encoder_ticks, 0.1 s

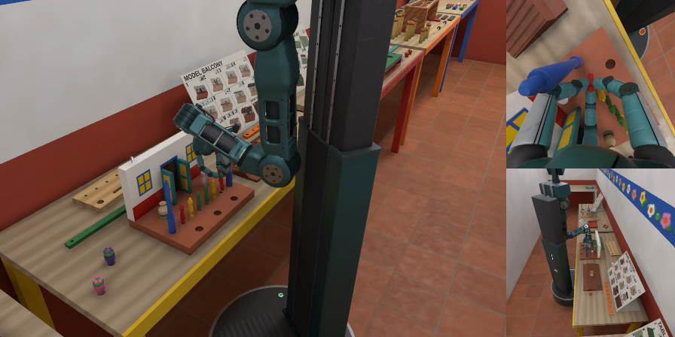R joints 45 -12 127 -49 -104 -128, 142 -210 103, -24 1 -97, 48 87 -11, 8, tips 0 -12 151, 11 6 151, -10 6 152. Torso joints 710. Base. Camera 424 821 774, -30 -79 -53, -94 35 0
2560,1907,3491,1488,867,597,8,0,-12,151,11,6,151,-10,6,152,710,0,0,2048

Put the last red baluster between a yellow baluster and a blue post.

2567,1900,3497,1501,876,605,0,0,-4,147,-1,-1,144,2,0,146,710,0,0,2048
